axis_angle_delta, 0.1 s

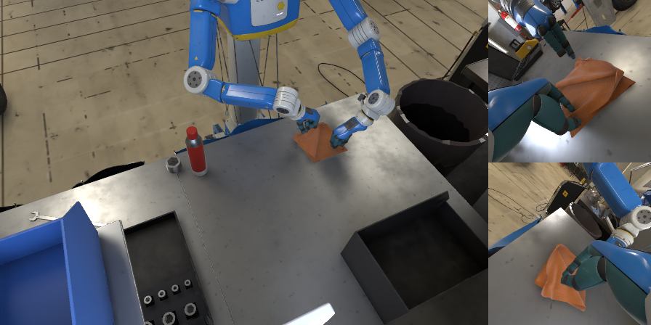R 542 -46 64, 0 0 -100, 13 99 0, 0, tips 15 41 124, 17 54 126, 7 44 69. L 627 60 16, 0 1 -100, 2 100 1, 6, tips 15 -32 124, 16 -62 125, 7 -44 70. Base. Camera 1188 -585 999, -53 24 -82, 41 91 -1

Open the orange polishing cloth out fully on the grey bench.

right position: -0.2 -0.3 0.0; rotation: 0.00 0.01 -1.00 9.5; gripper: 2.1; thumb: 0.0 -2.3 0.0; index: -0.2 2.3 0.1; middle: 0.0 0.0 0.5
left position: 0.0 0.1 -0.1; rotation: -0.99 -0.11 0.05 1.2; gripper: 2.1; thumb: 0.0 1.2 0.1; index: 0.0 -1.1 0.1; middle: 0.0 0.1 0.3
base: 0.0 0.0 0.0
